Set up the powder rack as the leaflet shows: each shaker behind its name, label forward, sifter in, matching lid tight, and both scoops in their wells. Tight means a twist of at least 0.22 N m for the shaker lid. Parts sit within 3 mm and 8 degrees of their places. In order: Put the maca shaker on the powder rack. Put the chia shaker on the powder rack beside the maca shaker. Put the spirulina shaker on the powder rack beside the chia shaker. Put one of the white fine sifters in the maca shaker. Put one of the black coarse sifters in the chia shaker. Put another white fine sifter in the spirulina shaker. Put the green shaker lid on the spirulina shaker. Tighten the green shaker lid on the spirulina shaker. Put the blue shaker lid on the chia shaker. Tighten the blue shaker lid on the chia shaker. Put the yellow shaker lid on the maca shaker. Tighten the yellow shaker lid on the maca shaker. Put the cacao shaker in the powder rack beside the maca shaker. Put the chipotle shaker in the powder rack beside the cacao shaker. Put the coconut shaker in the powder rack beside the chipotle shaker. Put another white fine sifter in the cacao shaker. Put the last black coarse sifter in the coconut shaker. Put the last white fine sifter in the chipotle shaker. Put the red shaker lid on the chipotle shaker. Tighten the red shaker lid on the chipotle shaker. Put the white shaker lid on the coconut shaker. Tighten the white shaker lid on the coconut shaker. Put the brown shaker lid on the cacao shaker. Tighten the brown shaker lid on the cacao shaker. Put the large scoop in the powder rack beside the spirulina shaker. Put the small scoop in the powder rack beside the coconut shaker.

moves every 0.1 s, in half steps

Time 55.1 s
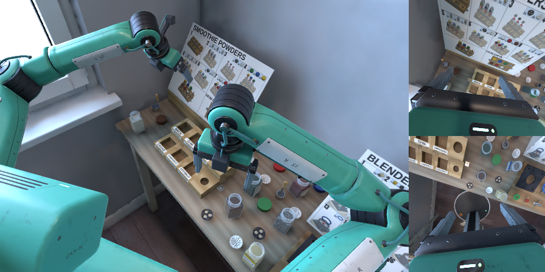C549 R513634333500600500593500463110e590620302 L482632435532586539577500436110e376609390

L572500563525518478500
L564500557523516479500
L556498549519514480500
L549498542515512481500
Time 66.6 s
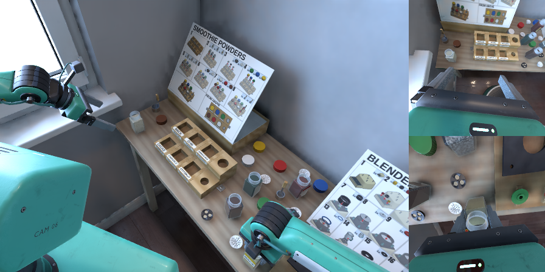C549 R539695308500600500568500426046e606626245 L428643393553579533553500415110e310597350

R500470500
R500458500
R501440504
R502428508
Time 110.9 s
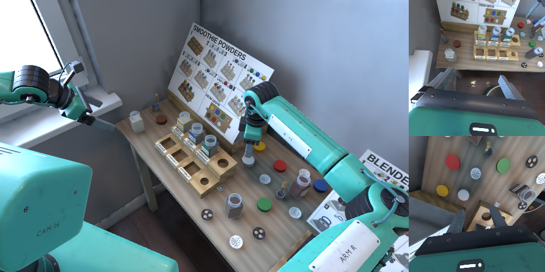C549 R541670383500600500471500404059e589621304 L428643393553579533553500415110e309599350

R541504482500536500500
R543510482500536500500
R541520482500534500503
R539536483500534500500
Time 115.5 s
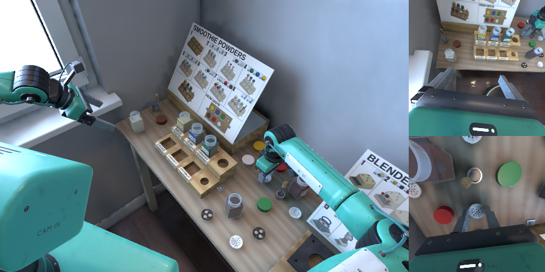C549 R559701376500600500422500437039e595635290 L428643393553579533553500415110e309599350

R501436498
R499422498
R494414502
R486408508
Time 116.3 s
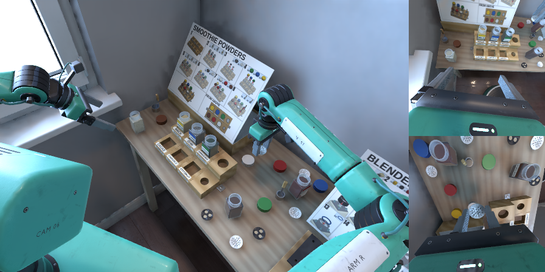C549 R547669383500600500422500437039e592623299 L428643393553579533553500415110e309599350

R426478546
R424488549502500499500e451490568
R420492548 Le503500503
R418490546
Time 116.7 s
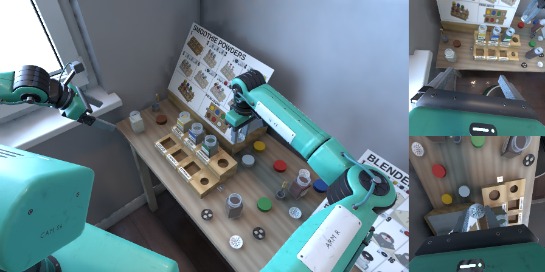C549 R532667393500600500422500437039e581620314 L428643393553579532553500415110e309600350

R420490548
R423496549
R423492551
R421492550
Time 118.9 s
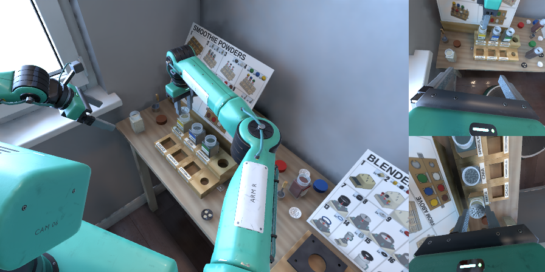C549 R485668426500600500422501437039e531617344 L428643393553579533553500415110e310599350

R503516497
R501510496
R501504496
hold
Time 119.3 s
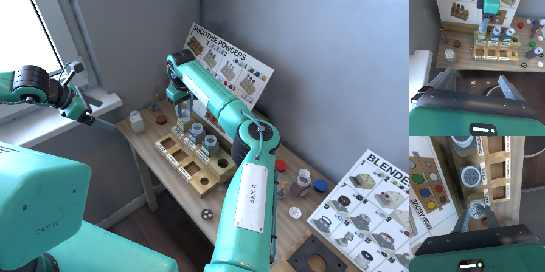C549 R485671426500600500422501437039e531619344 L428643393553579533553500415110e310599350

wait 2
R501500498
R501502498498500501500
R501502496
R501504498
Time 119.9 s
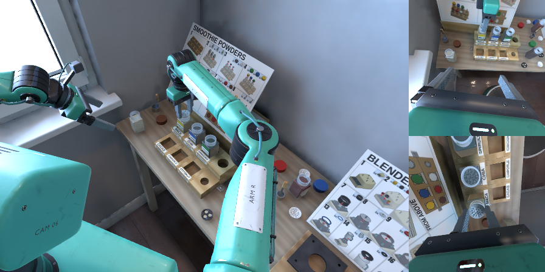C549 R485672425500600499422500437039e531619344 L428643393553579533553500415110e310599350

R503504497
R503502495
R501500496
R499502498
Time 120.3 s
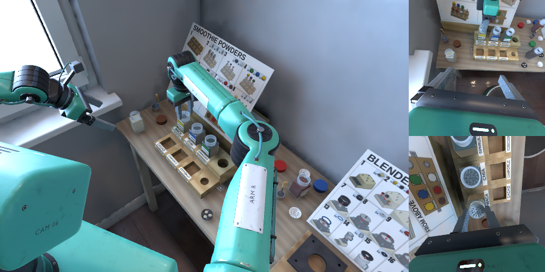C549 R485673425500600500422500437039e531620344 L428643393553579533553500415110e310599350

hold
R501498498
hold
R501498496
R501498496
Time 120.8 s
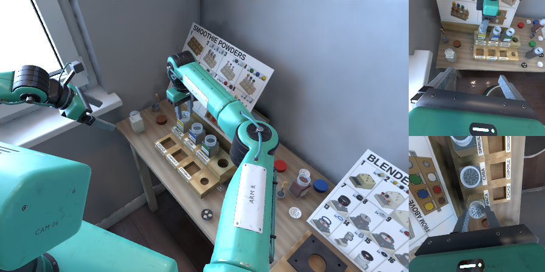C549 R485673425500600500422500437039e531620344 L428643393553579533553500415110e310599350

hold
hold
R501498498500500500508
R501498496
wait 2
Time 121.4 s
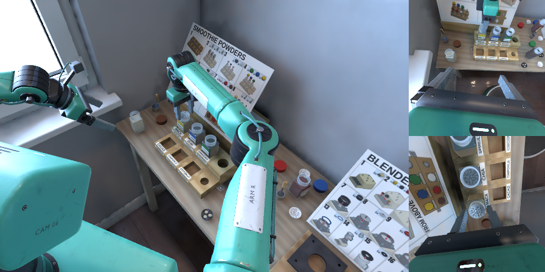C549 R485673425500600499422500437047e531620344 L428643393553579533553500415110e310599350

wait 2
R501494498
R503490497502500499497
R503488497502500499507
R503490497
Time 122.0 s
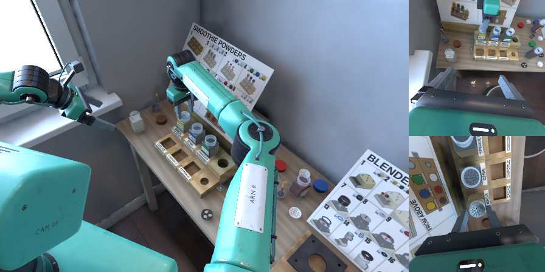C549 R485671425501600500422501437044e532619344 L428643393553579533553500415110e310599350

hold
hold
R499496496501500502497
hold
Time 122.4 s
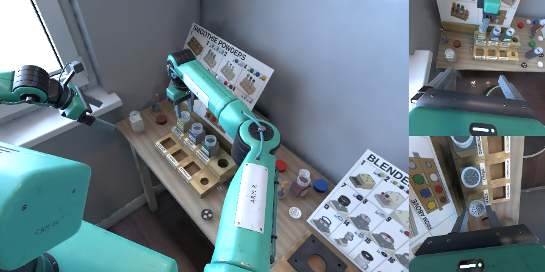C549 R485671425500600500422500437041e532619344 L428643393553579533553500415110e310599350

R501496498500500500500
R501496498500500500497
hold
R501498498500500500497
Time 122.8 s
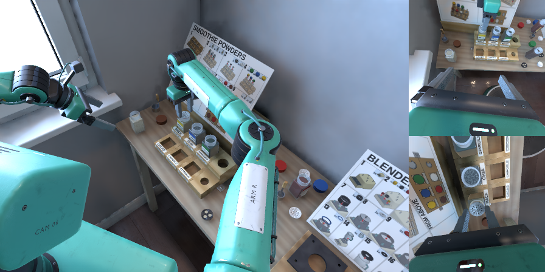C549 R485670425500600500422500437038e532618344 L428643393553579533553500415110e310599350

hold
R501498496500500500497
hold
hold
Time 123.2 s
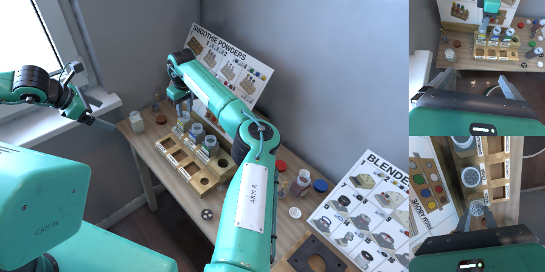C549 R485670425500600500422500437032e532618344 L428643393553579533553500415110e310599350

R501498498500500500497
hold
R501498498500500500497
hold
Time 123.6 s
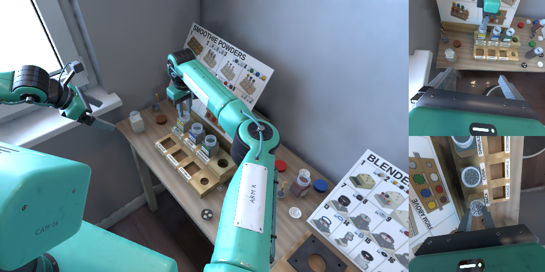C549 R485670425500600500422500437026e531618344 L428643393553579533553500415110e310599350

R501498496500500500497
hold
R501498498502500499497
hold
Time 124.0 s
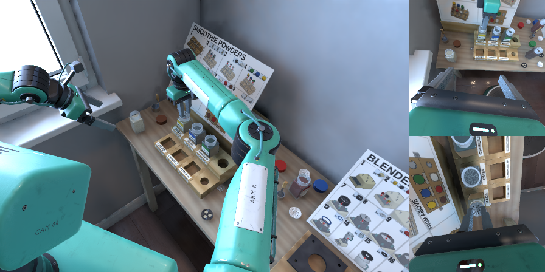C549 R485670425500600500422500437020e531618344 L428643393553579533553500415110e310599350

R501498498500500500497
hold
R501498496500500500497
R501500496
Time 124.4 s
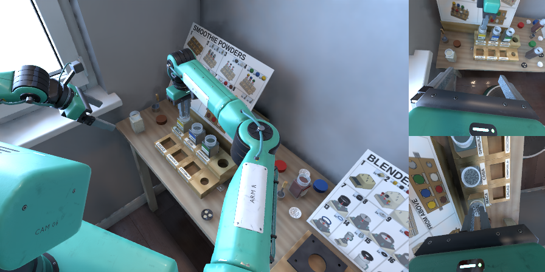C549 R485670425500600500422500437014e531618344 L428643393553579533553500415110e310599350

hold
hold
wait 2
R501502498501500502503
R501504498
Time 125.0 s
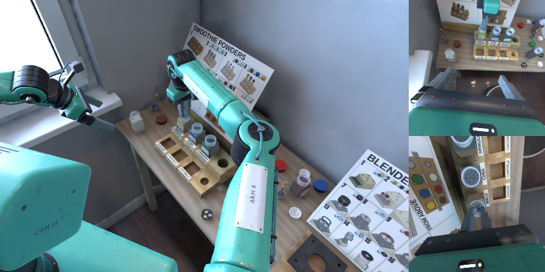C549 R485671425500600500422500437016e531619344 L428643393553579533553500415110e310599350

R501504496500500500497
R501504496
R501504498
R501506498
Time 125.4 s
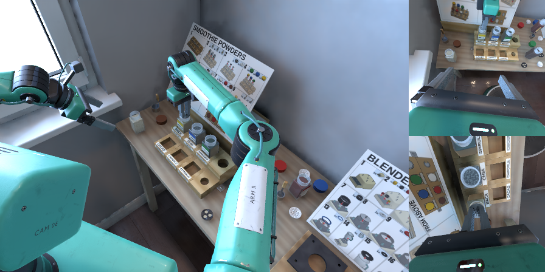C549 R485672425500600500422500437013e531619344 L428643393553578533553500415110e310599350

R503510497
R503512497
R503516497500500500503
hold
R502500499500500500500
R501500498
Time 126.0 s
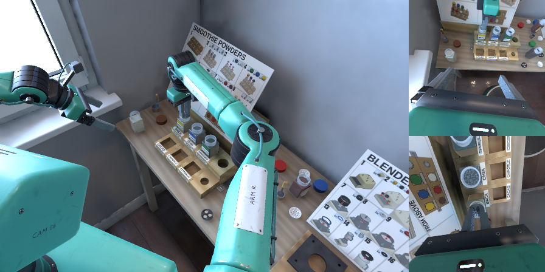C549 R485672425500600500422500437013e531619344 L428643393553579533553500415110e310599350

R501500498500500500503
R503500495500500500497
hold
hold
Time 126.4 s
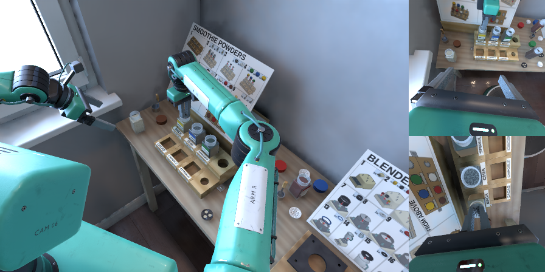C549 R485672425500600500422500437013e532619344 L428643393553579533553500415110e310599350

hold
R501492496
R501484496
R502470493500500500503
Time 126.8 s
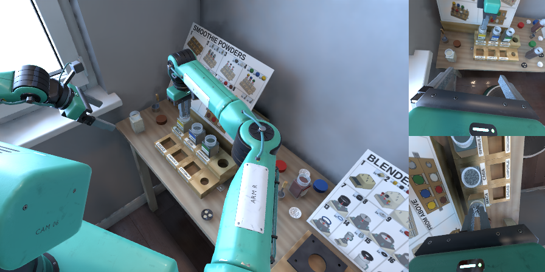C549 R485670425500600500422500437015e532619344 L428643393553579533553500415110e310599350

R506460486
R520464467
R535476446500500500503
R545490433
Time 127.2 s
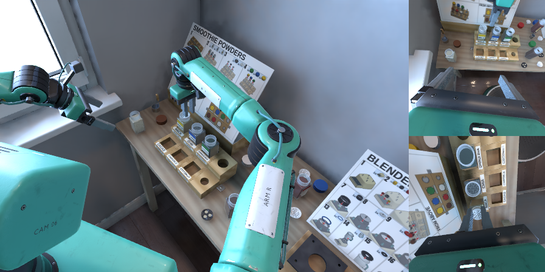C549 R490664417500600501422501437019e541616341 L428643393553578533553500415110e310599350

R549498424498500501504
R546502420
R543502419498500501504
R545502418
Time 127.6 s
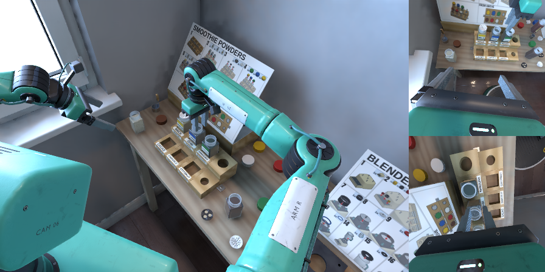C549 R500664400500600500422500437027e560617332 L428643393553578532553500415110e309599350

R550504419498500501505
R550506419
R548506422500500500504
R546502422
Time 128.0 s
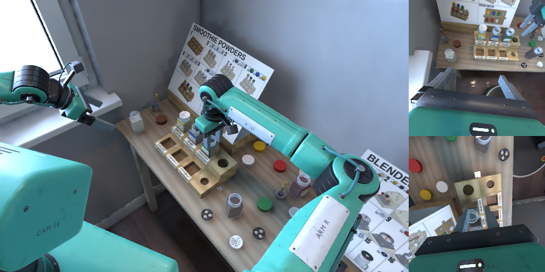C549 R511666383500600501422501437036e576619320 L428643393553579532553500415110e309599350

R546500422498500501504
R546502422
R548502422498500501504
R550504419
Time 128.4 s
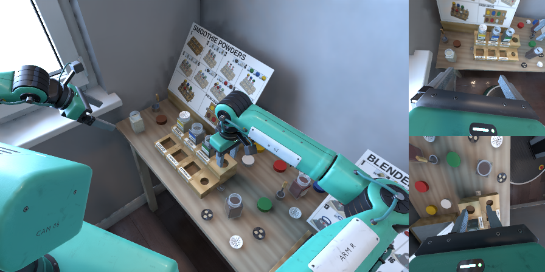C549 R521666366500600500422500437044e588620305 L428643393553578532553500415110e309599350

R550504419498500501504
R548502420
R548504422500500500503
R549512424
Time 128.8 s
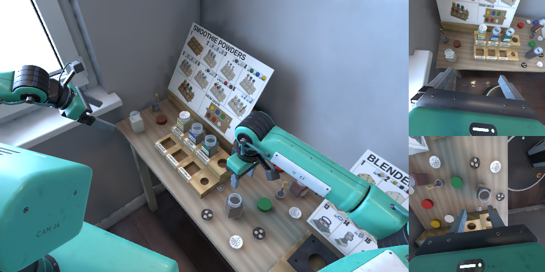C549 R532667349500600501422500437051e598621287 L428643393553578532553500415110e309599350

R549522424
R546532427
R540542435
R532554445
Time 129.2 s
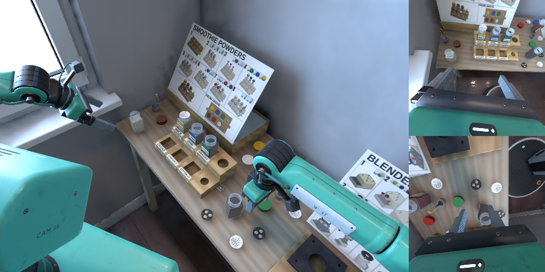C549 R542676334500600500422500437051e604623268 L428643393553579533553500415110e309599350

R527558455498500499505
R521560465e505510459
R515558473500500500497
R511554480
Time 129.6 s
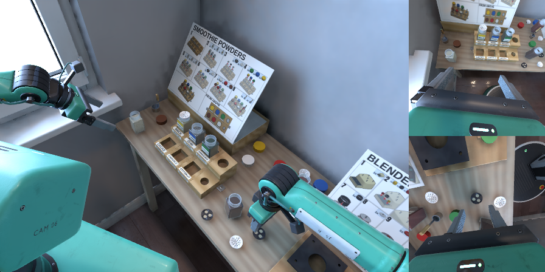C549 R546687328500600499423500437056e605626258 L428643393553579533553500415110e309598350

R508552485
R504546491
R501542496
R499536498
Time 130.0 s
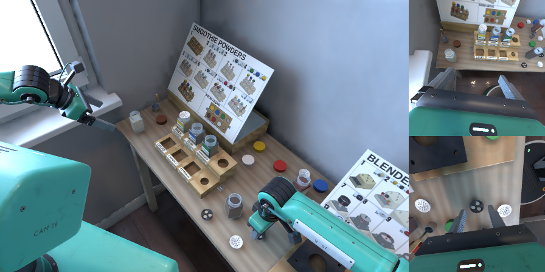C549 R547699326500600499423500437053e605630255 L428643393553579533553500415110e309598350

R499530496
R499522496
R499516498
R499510498
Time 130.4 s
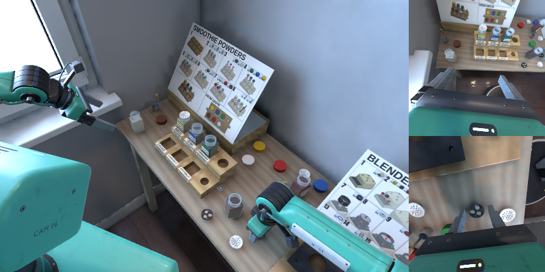C549 R547704326500600499423500437053e605632256 L428643393553579533553500415110e309598350

R499506498
hold
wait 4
R498500501
hold
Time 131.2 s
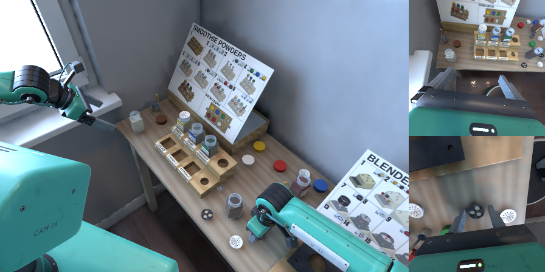C549 R547705326500600500423500437053e605633256 L428643393553579533553500415110e309598350

hold
hold
R499500498
R500502500500500500497
hold
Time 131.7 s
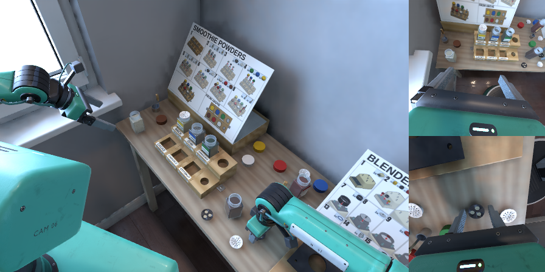C549 R546706326500600499423500437052e605633256 L428643393553579533553500415110e309598350

hold
R501498498500500500497
hold
R499498498502500499497
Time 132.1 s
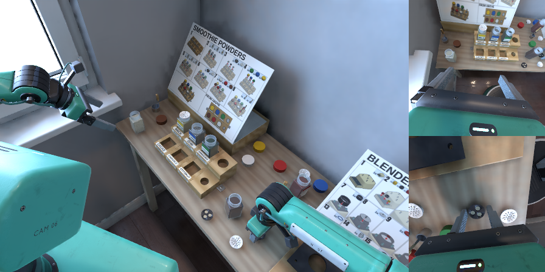C549 R547706326500600499423500437047e605633256 L428643393553579533553500415110e309598350

hold
R499500498500500500497
hold
R499498498500500500497
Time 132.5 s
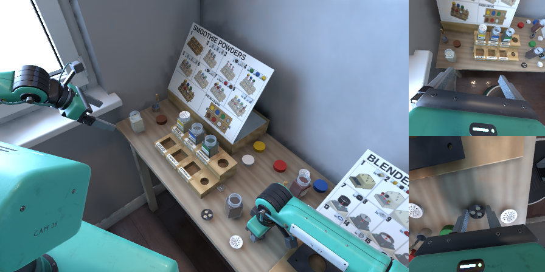C549 R547706326500600500423500437041e605633256 L428643393553579533553500415110e309598350

hold
R500498500500500500497
hold
hold
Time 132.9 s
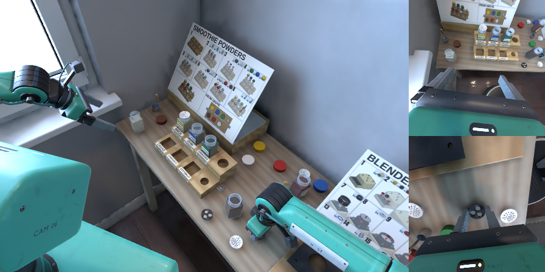C549 R547706326500600500423500437039e605633256 L428643393553579533553500415110e309598350

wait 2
R499492498
R499482498
R499466498
R499452498
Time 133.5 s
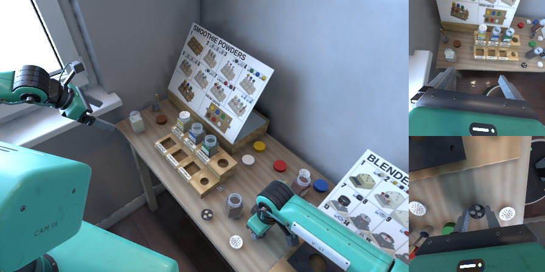C549 R547702326500600500422500437039e605632256 L428643393553579533553500415110e309598350

R499436498
R500424500e504468501
R499414504 Le502504501
R493408512e502470516
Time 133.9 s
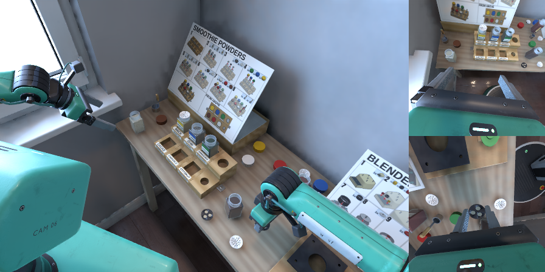C549 R547686327500600500423500437039e606626255 L428643393553579533553500415110e310598350

R482414526 Le502502501
R472428541500502500500e493476562
R465446558 Le501508502
R460458572e481484593
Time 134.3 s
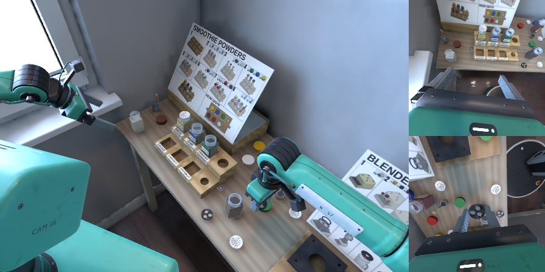C549 R541669336500600500422500437039e604621268 L428642393553578533553500415110e310598350

R455480575 Le501508502
R454488578e469496594
R453496576
R454492578
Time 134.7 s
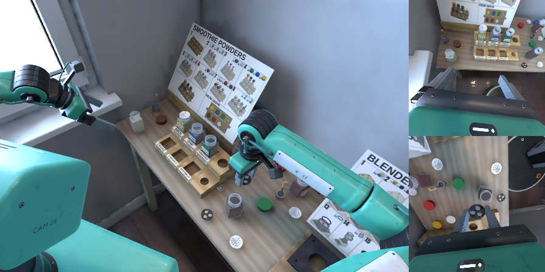C549 R531666353500600499422500437039e597620289 L428643393553579533553500415110e309598350

R452496578
R452496578
R454498578
R454498578
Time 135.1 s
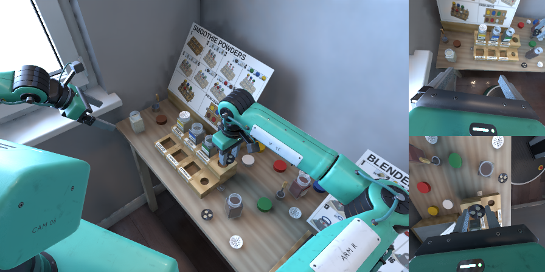C549 R521665371500600499422500437039e587620307 L428643393553579533553500415110e309598350

R454494578
R454492578
R456492577
R457492575
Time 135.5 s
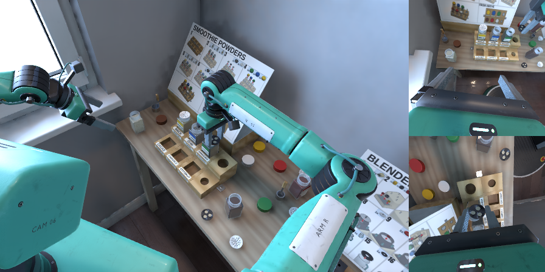C549 R510664389500600499422499437039e573619322 L428643393553579533553500415110e309598350

R461492567
R465494560
R470498554
R472502548
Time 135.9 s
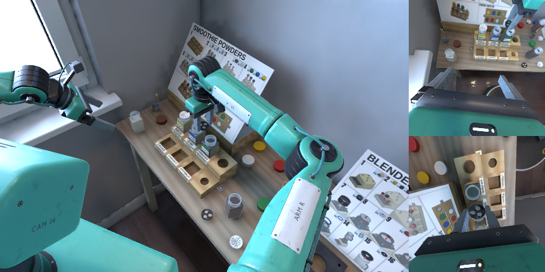C549 R502663402500600499422499437039e560618332 L428643393553579533553500415110e309598350

R478510538
R483518528
R490522515
R497520505
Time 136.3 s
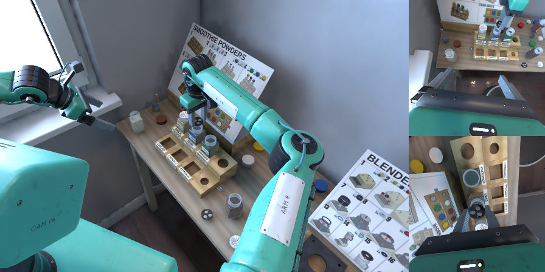C549 R497666410500600499422500437039e553619336 L428643393553579533553500415110e309598350

R502514499
R501508498
hold
hold
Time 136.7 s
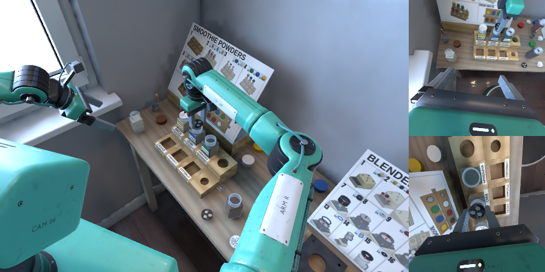C549 R497670411500600500422500437039e553620336 L428643393553579533553500415110e309598350

hold
hold
hold
R503498495
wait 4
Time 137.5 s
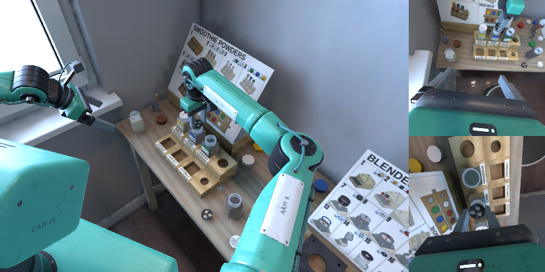C549 R498669411500600500422500437039e553620336 L428643393553579533553500415110e309598350

R499502498
R499504496
R499506496
R499504496
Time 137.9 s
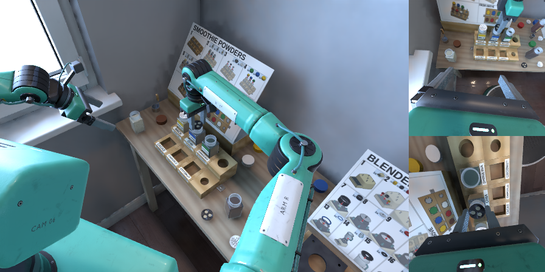C549 R497671410500600500422500437039e553621336 L428643393553579533553500415110e309598350

R501504498
R501504498
R501504498
R501504498
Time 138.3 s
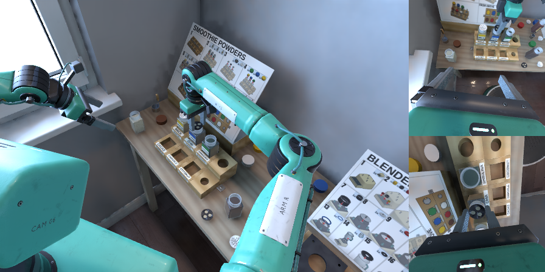C549 R497672411500600500422500437039e553621336 L428643393553579533553500415110e309598350

R501504498
R501504498
R501504498
R501506498
R501498498
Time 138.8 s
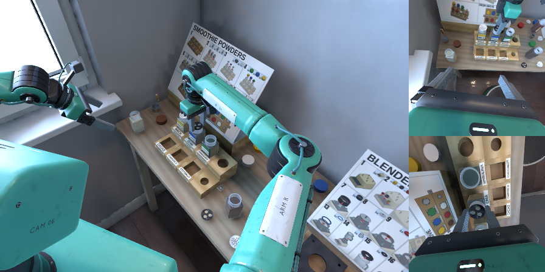C549 R497673410500600500422500437039e553622336 L428643393553578533553500415110e309598350

hold
hold
hold
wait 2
R501498498500500500509
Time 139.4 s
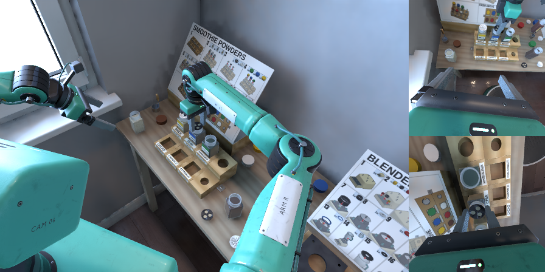C549 R497673411500600500422500437039e553622336 L428643393553579533553500415110e309598350

hold
hold
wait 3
R501492498
R501482496502500501500
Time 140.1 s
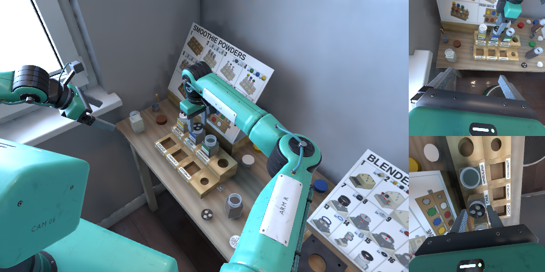C549 R497672411500600500422500437048e553621336 L428643393553579533553500415110e309598350

R502470493
R506462486500498500500
R512468463500498500500
R520482440500500500504
